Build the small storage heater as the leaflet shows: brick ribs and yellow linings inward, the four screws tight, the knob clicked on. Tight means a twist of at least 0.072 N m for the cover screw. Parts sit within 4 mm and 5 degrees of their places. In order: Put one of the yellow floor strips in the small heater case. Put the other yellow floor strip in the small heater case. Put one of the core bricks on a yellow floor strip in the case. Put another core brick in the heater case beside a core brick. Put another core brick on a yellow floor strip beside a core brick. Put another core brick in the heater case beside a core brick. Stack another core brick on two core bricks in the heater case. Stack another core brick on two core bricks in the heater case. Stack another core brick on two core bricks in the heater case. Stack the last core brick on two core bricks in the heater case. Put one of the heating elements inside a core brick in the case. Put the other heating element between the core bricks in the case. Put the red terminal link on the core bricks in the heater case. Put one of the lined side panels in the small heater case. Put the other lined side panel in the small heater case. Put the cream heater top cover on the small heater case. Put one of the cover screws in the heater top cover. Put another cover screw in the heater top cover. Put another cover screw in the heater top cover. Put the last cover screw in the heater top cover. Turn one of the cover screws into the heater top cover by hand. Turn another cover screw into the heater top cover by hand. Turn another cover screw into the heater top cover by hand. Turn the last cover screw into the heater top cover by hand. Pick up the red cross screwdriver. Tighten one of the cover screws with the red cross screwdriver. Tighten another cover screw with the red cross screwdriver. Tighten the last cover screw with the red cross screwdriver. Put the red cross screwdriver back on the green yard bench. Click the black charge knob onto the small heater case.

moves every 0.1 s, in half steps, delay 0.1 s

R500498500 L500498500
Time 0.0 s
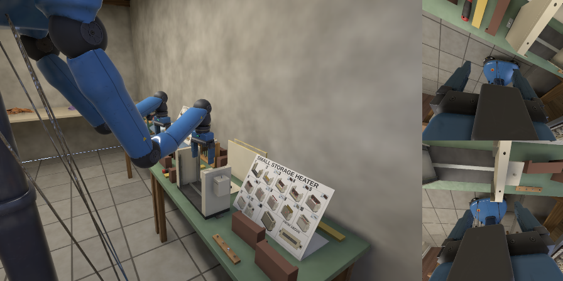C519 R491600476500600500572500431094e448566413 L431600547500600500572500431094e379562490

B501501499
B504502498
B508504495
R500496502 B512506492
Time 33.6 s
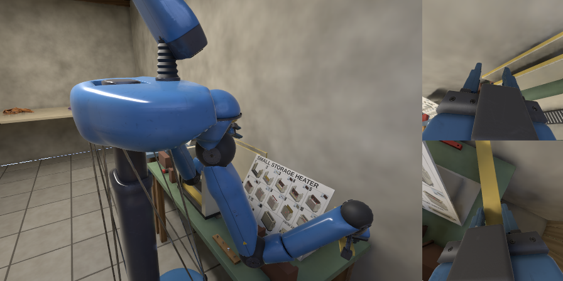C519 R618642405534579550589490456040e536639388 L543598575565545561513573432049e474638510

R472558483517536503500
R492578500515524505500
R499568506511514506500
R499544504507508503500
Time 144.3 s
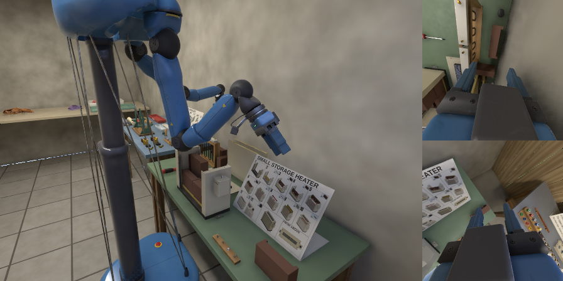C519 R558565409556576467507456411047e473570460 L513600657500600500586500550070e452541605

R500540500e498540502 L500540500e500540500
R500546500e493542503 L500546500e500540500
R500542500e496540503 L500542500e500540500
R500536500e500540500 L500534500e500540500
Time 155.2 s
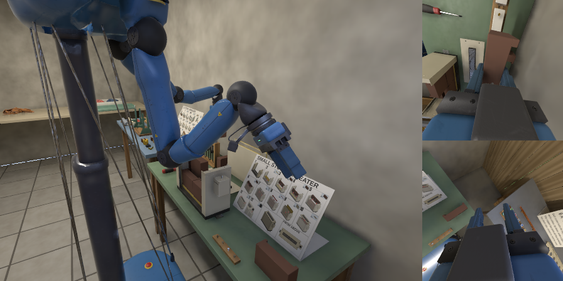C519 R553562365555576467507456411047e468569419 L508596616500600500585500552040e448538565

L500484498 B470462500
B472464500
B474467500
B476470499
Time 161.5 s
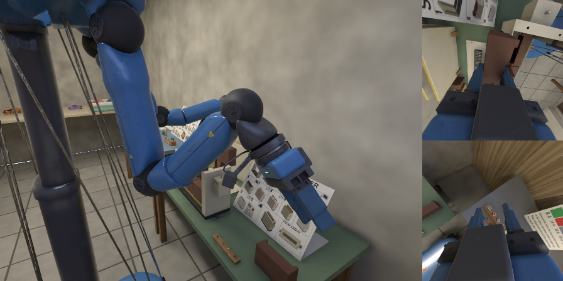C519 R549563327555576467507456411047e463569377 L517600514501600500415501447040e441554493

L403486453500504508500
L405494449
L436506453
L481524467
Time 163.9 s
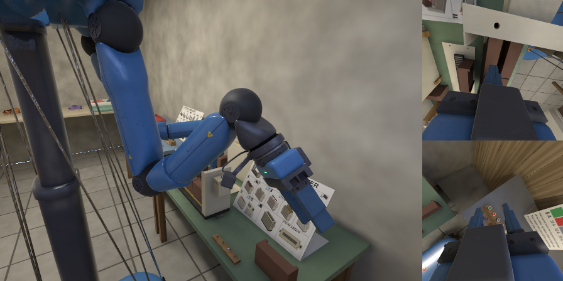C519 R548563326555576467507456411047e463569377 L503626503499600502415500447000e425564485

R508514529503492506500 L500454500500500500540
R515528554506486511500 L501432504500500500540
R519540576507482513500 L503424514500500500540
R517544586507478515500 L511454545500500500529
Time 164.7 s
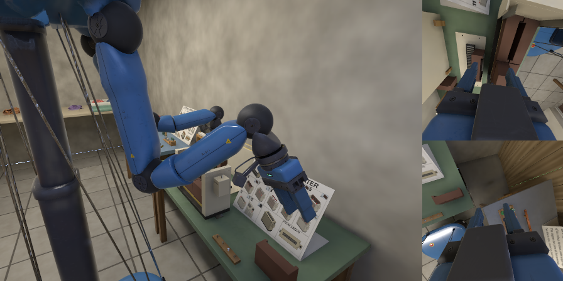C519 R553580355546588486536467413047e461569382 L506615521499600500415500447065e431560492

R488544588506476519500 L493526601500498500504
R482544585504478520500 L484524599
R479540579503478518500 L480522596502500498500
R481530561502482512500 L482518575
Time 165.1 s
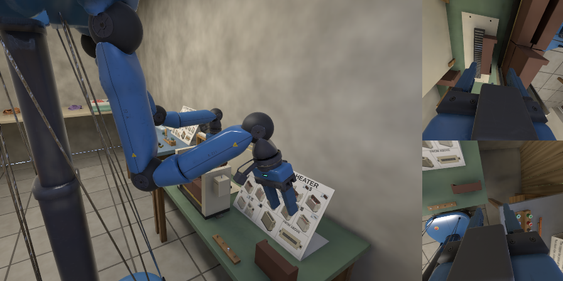C519 R551589372536593494553475419047e459570385 L505621541499600500416499446069e436555502

R487516539502490508500 L485510550
R493506518 L492500524
R498498502502498502500 L497496505500500500504
R500496498
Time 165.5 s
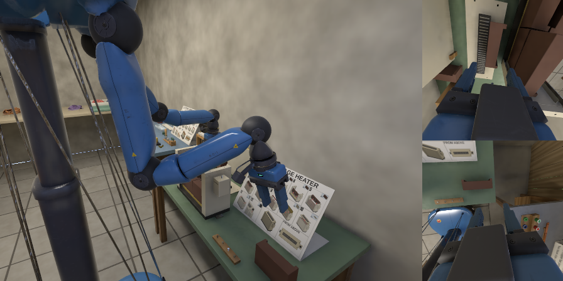C519 R548595382530596498562480424047e457570386 L502625553500600500415500447069e436552509

hold
L500496500
L500496500500500500504
L500496500500500500504
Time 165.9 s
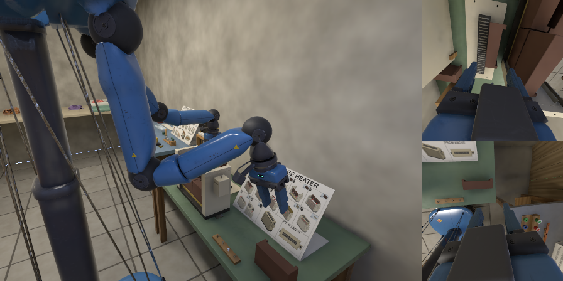C519 R548595382529596499562480424047e457570386 L502625553500600500415500447069e436552509

L500496500500500500504
L500496500500500500504
L500494500500500500497
hold
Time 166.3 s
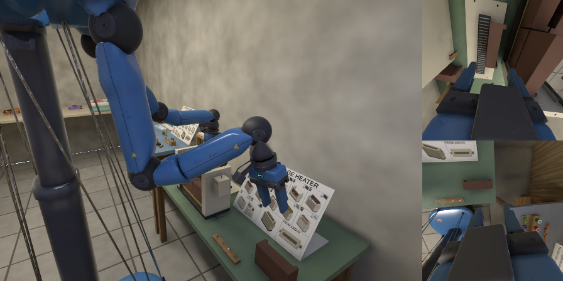C519 R548595382529596499562480424047e457570386 L502625553500600500415500447070e437552509

hold
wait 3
R500496502 L500498500
hold
hold
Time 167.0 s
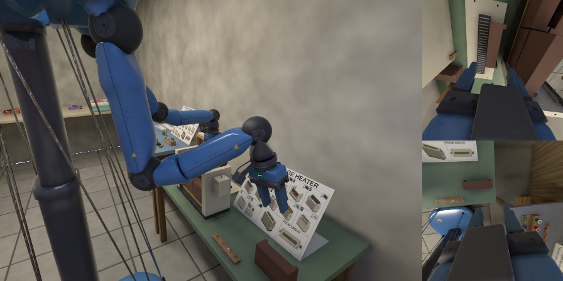C519 R548595382529596499562480424047e457570386 L502625553500600500415500447070e437552509

hold
L504494499500496500500
L506494497500492500500
L504496497500494500500
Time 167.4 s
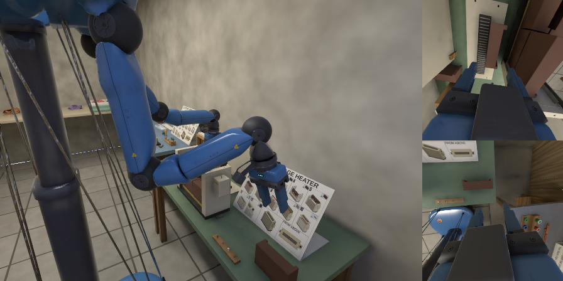C519 R548595382529596499562480424047e457570386 L502625553500600500417500445070e437552509

hold
hold
hold
R500504500e500510500 L500504500e498510498
R500520500e500524500 L500518500e498526498
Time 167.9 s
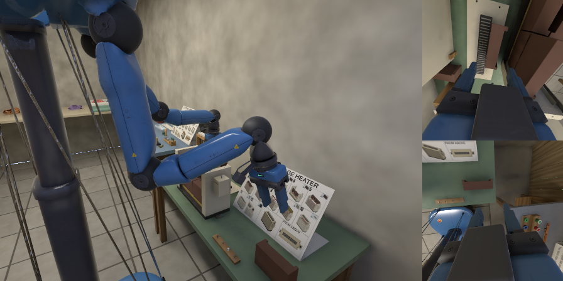C519 R548595382529596499562480424047e457570386 L503625553500600500418500443070e437551509

R500534500e498538500 L500534500e500538500
R500544500e496542501 L500544500e500542500
R500548500e496542501 L500548500e500540502
R500540500e498540500 L500542500e500540500
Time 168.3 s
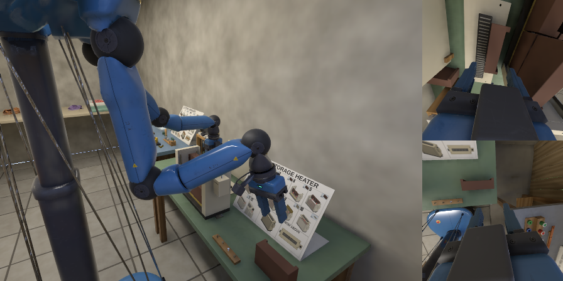C519 R548604382529596499562480424047e457577386 L503635553500600500418500443070e438558509

R500536500e500540500 L500536500e500540500
R500534500e500540500 L500534500e498542498
R498534500e500542500 L500534500e498542498
R500526500e504542499 L500526500e498544498
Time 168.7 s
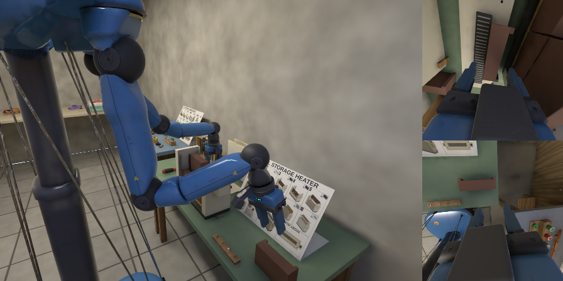C519 R548614382529596499562480424047e457586386 L503644553500600500418500443070e438567509

R500512500e504528499 L500512500e495532497
hold
hold
hold
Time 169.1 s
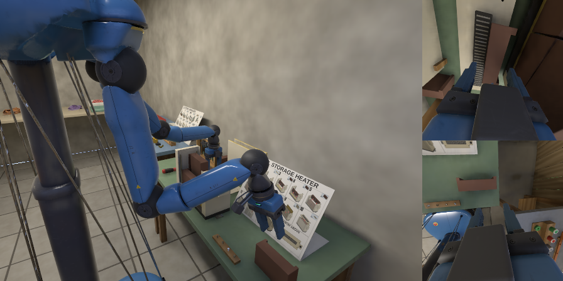C519 R548617383529596499562480424047e458593386 L503647553500600500418500443070e437574509

hold
hold
hold
hold
hold
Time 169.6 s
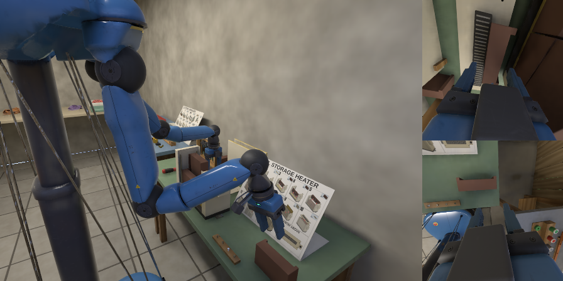C519 R548617382529596499562480424047e458592386 L503647553500600500418500443070e437574509

hold
L500496498
L506504491
L511516482500502500500
L508530486
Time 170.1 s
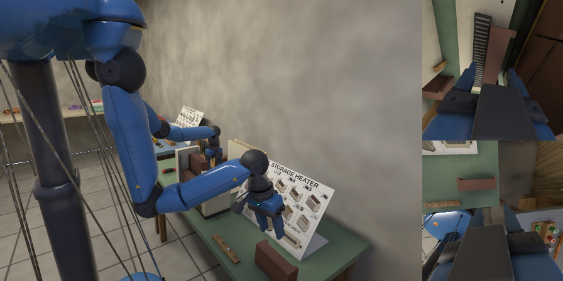C519 R548617383529596499562480424047e458592386 L504649551500600500417500444070e438574509

L503538493
L500528498
L500512500
hold
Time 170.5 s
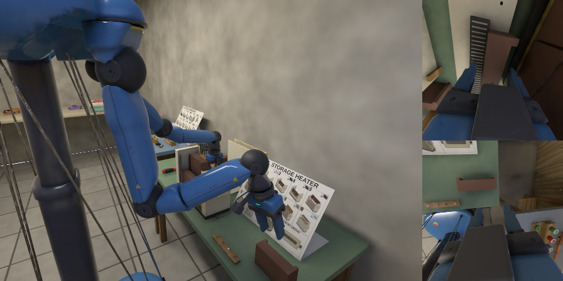C519 R548617382529596499562480424047e458592386 L504656550500600500417500444070e440572509

hold
L500496500500500500460
L500496500500500500460
L500496500500500500460
hold
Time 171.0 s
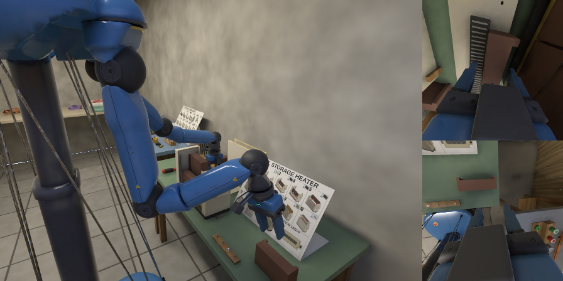C519 R548617382529596499562480424047e458592386 L505656550500600500417500444070e441571509

hold
L498494500500500500460
L500494500500500500460
L500494500500500500490
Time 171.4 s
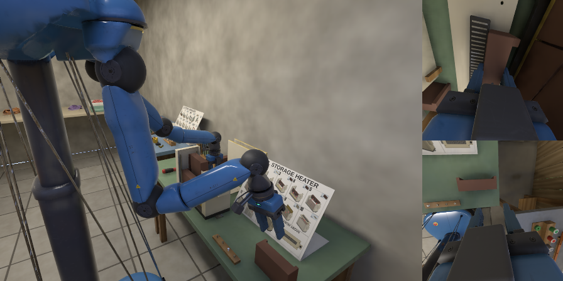C519 R548617383529596499562480424047e458592386 L504657550500600500417500444040e441571509

L500494500500500500490
L500486500500500500490
L500478500
L500460500
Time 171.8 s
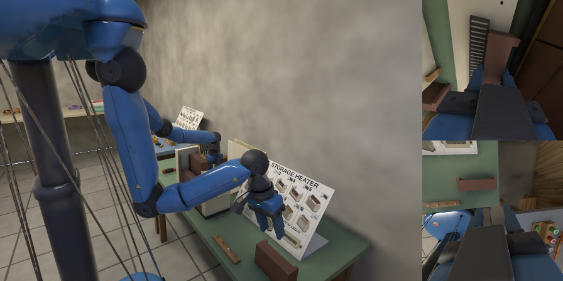C519 R548617383529596499562480424047e458592386 L504657550500600500417500444040e440572509

L502442502502500498500
L502442500
L500446498
L500460498
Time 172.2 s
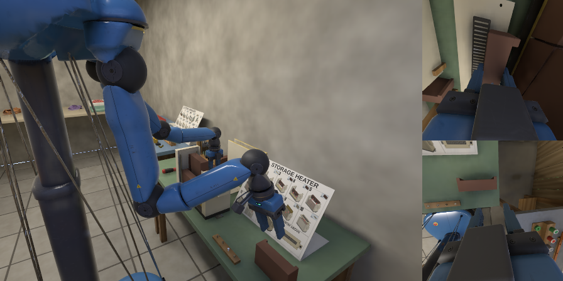C519 R548617383529596499562480424047e458592386 L504649550500600500417500444040e438574508

hold
hold
hold
hold
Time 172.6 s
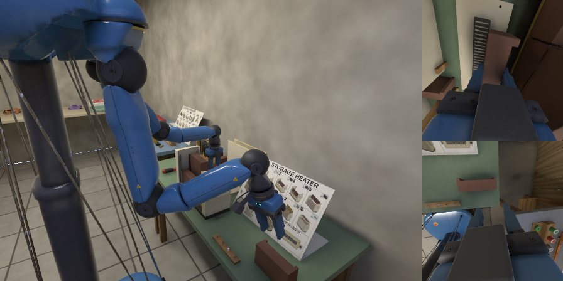C519 R548617383529596499562480424047e458592386 L504647550500600500417500444040e437575507

hold
L500482498
L500480498
L500482498
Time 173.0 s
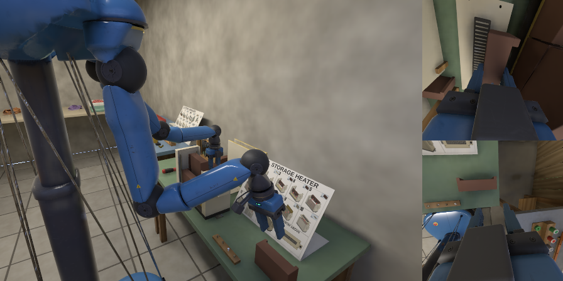C519 R548617383529596499562480424047e458592386 L504646550500600500417500444040e437575507

hold
hold
hold
R497490496 L500480498
R497478496e500484500 L500468498e500482500
